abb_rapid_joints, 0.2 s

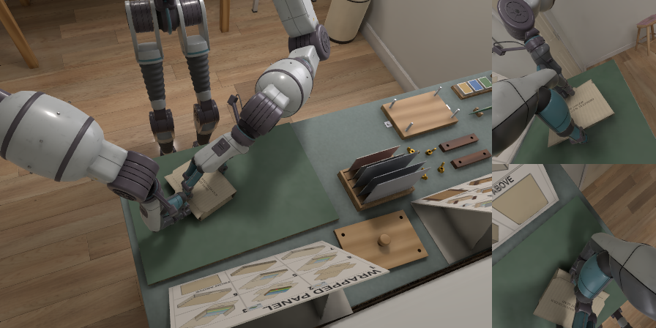R joints 103 42 -116 98 93 -55 124, 647 -103 48, -23 71 -67, 24 -62 -74, 0, tips 30 55 100, 25 66 155, 9 55 93. L joints 38 28 -38 112 55 -64 -23, 576 -32 49, 8 -19 -98, -37 91 -21, 98, tips 22 1 154, 29 -116 156, 5 -120 154. Torso joints 526. Base. Camera 1028 -132 940, -46 22 -86, 30 95 8
T_ROB_R: MoveAbsJ [103.3,42.2,-115.6,98.4,92.7,-55.2,123.8], vmax, fine, tool0;
T_ROB_R: g_MoveTo 0.0;
T_ROB_R: Set_thumb [30.1,55.0,99.6];
T_ROB_R: Set_index [24.7,66.1,155.5];
T_ROB_R: Set_middle [8.6,54.7,92.8];
T_ROB_L: MoveAbsJ [37.6,27.7,-37.9,111.9,55.1,-63.6,-23.2], vmax, fine, tool0;
T_ROB_L: g_MoveTo 98.4;
T_ROB_L: Set_thumb [21.7,0.6,154.4];
T_ROB_L: Set_index [29.5,-116.2,155.7];
T_ROB_L: Set_middle [5.3,-120.3,154.0];
Set_torso [525.8];
Set_base [0.0,0.0,0.0];

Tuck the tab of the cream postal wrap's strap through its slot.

T_ROB_R: MoveAbsJ [103.2,41.9,-115.6,98.7,92.2,-55.1,124.9], vmax, fine, tool0;
T_ROB_R: Set_thumb [30.1,55.1,99.4];
T_ROB_R: Set_index [25.7,60.1,153.5];
T_ROB_R: Set_middle [8.6,54.7,92.7];
T_ROB_L: MoveAbsJ [37.8,27.6,-38.1,111.6,54.9,-64.0,-23.0], vmax, fine, tool0;
T_ROB_L: g_MoveTo 83.6;
T_ROB_L: Set_thumb [21.7,-3.4,154.4];
T_ROB_L: Set_index [29.5,-117.2,155.7];
T_ROB_L: Set_middle [6.3,-117.3,154.0];
Set_base [-0.1,-0.1,0.0];
